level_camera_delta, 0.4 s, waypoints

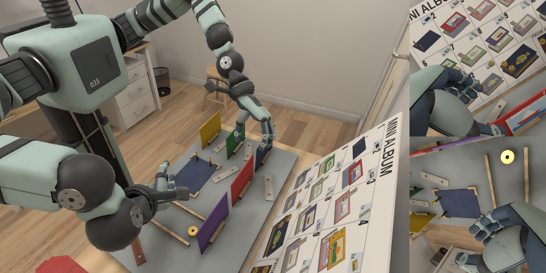R -110 372 340, 11 0 99, 0 100 0, 29, tips 13 19 104, 18 60 105, 3 60 105, -10 61 102. L 83 384 436, -20 91 -37, -82 5 57, 52, tips 13 -7 105, 18 -72 106, 3 -72 105, -10 -72 102. Base. Camera 534, -5 63 77, 100 8 0

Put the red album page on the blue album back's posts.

R500499501500500500501t500500500i500500501m500500500r500500500 L497522496500500500471t500486499i500512499m500510500r500510500 B500500500
